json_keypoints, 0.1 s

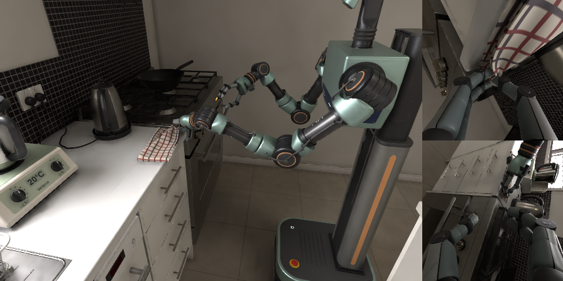R 546 -130 1001, 63 59 -51, 37 34 86, 52, tips 0 -35 146, 12 34 147, -12 34 147. L 725 42 935, 70 -54 -47, 71 48 51, 0, tips 0 6 146, 12 -3 148, -12 -5 147. Camera 345 1008 1432, 20 -85 -49, -97 -22 -2
{"right": {"points": [470.3, -200.9, 1061.2, 532.6, -142.5, 969.6, 559.2, -117.8, 1031.5], "thumb": [0.0, -34.8, 145.9], "index": [11.5, 34.0, 146.7], "middle": [-11.5, 34.0, 146.6]}, "left": {"points": [641.4, 106.8, 991.5, 732.2, 46.5, 940.4, 717.9, 36.9, 930.2], "thumb": [0.0, 6.4, 145.9], "index": [11.5, -3.5, 147.6], "middle": [-11.5, -4.8, 147.4]}}

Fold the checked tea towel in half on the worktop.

{"right": {"points": [470.4, -200.9, 1061.2, 532.6, -142.7, 969.3, 559.3, -117.7, 1031.6], "thumb": [0.0, -35.1, 145.9], "index": [11.5, 34.0, 146.8], "middle": [-11.5, 34.0, 146.7]}, "left": {"thumb": [0.0, -26.4, 123.6], "index": [11.5, 24.2, 131.0], "middle": [-11.5, 21.8, 131.6]}}
